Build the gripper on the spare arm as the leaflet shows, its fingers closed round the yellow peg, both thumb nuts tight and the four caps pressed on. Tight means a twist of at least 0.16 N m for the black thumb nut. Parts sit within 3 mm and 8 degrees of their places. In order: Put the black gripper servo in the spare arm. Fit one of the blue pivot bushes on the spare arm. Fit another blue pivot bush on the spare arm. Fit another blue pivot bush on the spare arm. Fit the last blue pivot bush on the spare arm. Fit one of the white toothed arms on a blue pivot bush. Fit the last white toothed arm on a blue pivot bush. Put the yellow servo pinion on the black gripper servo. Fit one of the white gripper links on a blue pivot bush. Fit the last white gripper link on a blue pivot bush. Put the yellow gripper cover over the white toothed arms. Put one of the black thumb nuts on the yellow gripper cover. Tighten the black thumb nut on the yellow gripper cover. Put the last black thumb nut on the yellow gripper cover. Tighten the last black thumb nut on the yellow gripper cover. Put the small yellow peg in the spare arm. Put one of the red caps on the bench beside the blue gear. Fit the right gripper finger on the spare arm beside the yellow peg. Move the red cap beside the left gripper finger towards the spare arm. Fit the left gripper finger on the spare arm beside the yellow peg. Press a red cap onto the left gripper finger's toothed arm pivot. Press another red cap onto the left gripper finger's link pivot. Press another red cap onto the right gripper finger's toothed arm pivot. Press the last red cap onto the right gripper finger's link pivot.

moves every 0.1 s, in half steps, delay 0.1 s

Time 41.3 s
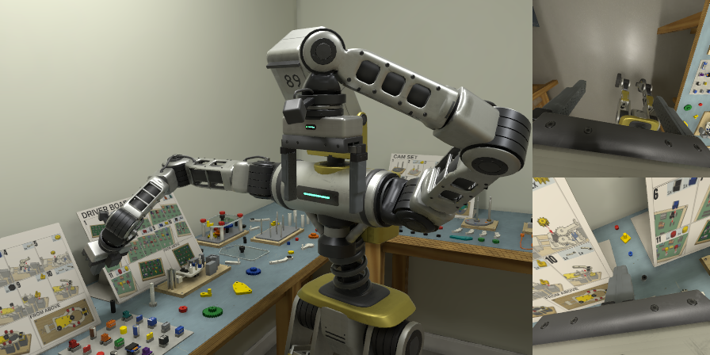C511 R380630567446572543562500578000e434569607 L520552427500600500428500569110e584530430

hold
hold
hold
R492512506
R484522512
R481528517
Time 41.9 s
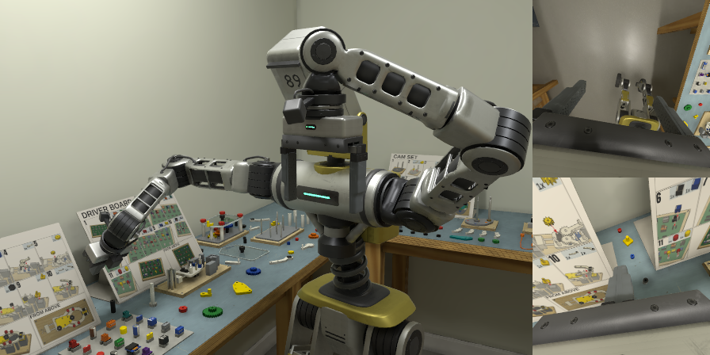C511 R378633568444571544562500579000e434570607 L520552427500600500428500569110e584530430

R480528519
R482526520
R483524516
R489520511
R492512506
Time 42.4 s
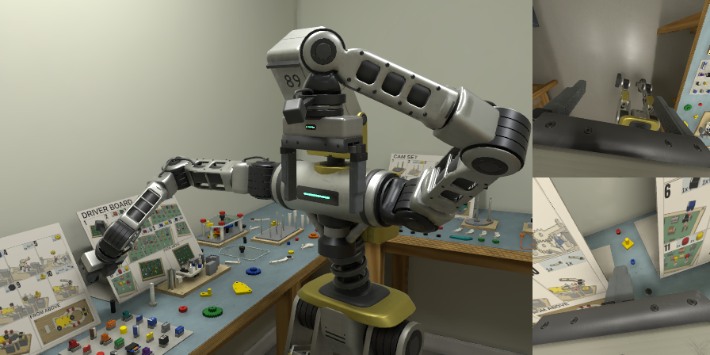C511 R374639573444571544562500579000e434571607 L520552427500600500428500569110e584530430

R497506503
R499502502
hold
hold
R499500498
R496500493
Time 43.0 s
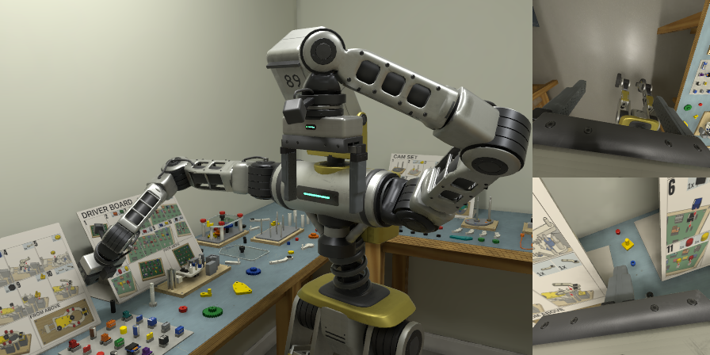C511 R373641573444571543562500579000e434571607 L520552427500600500428500569110e584530430

R494498490e493494490
R494498490e491494487
R493500490e491498487
R493500490e493500488
R493498488e493498488
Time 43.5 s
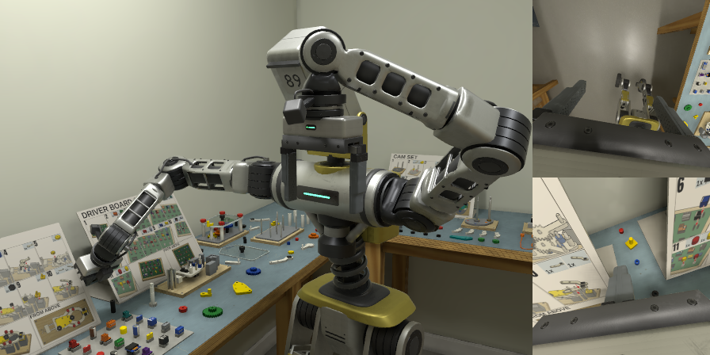C511 R371640570444571543562500579000e432570604 L520552427500600500428500569110e584530430

R495498488
R494500490
R494500490
R493502490
R493502490
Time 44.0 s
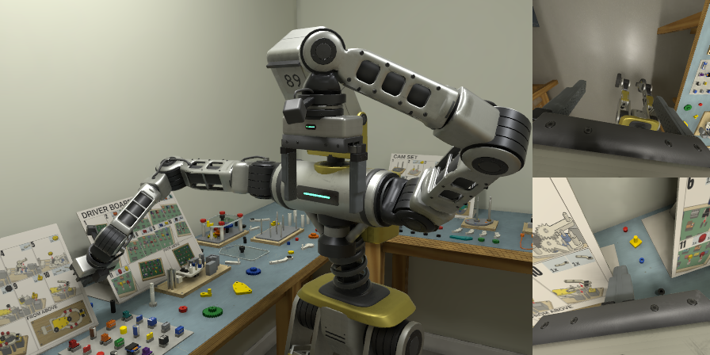C511 R370640567444571543562500579000e431570601 L520552427500600500428500569110e584530430

R493502490
R493500490
R492500492
R492500492
R494500492
